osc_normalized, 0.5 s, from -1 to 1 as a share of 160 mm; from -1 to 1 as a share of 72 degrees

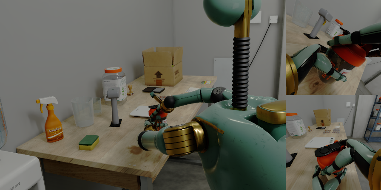R 627 5 106, 66 36 -66, 51 -86 4, 81, tips 12 -5 104, 18 97 99, 4 96 103. L 634 0 50, 43 -89 -17, -90 -43 0, 74, tips 12 7 104, 17 -81 106, 4 -77 105. Camera -534 519 575, 90 -34 -28, -38 -92 -7

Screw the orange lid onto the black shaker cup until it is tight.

[0.000, 0.004, 0.014, -0.005, -0.004, 0.073, -0.83, 0.000, 0.000, 0.000, 0.000, 0.000, 0.000, 0.000, 0.000, 0.000, 0.000, 0.003, 0.000, 0.000, 0.000, 0.000, -1.00, -0.016, 0.178, -0.039, 0.002, -0.133, -0.031, -0.001, -0.128, 0.001]
